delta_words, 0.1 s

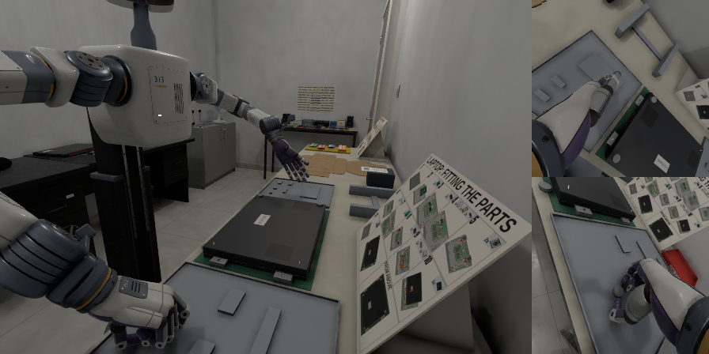R -173 387 324, 2 100 1, 93 -2 36, 20, tips 17 22 107, 17 71 108, 6 43 74, -10 40 66, -21 39 59. L 105 270 966, 1 50 -86, -70 -61 -37, 30, tips 56 -104 74, 27 -143 97, 4 -154 102, -18 -145 97, -40 -123 85. Base. Camera 380, 1 30 95, 100 -3 0

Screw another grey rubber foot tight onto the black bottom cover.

R down 5 tipaway 0 open 1t500500500i500500500m500501499r500500500l500500500 L right 0 close 1t501500500i500500500m500501501r500500500l500500500
